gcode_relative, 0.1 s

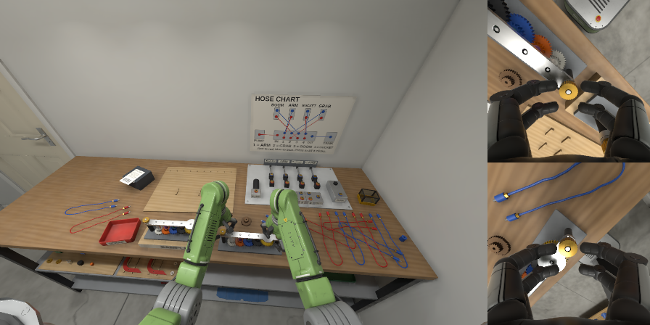R 467 -116 84, 0 0 -100, -79 -62 0, 30, tips 18 -23 131, 18 23 131, -18 22 130, -18 -23 130. L 497 112 84, 0 0 -100, -62 79 0, 31, tips 18 23 131, 18 -23 131, -18 -23 130, -18 22 130. Base. Camera 119 3 780, 77 3 -63, 3 -100 0

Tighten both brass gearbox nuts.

T1 G91 G1 X-2.2 Y-4.3 Z-0.3 A0.0 B0.0 C12.6 S30.4
T2 G91 G1 X-1.9 Y2.8 Z0.2 A0.0 B0.0 C12.8 S30.7
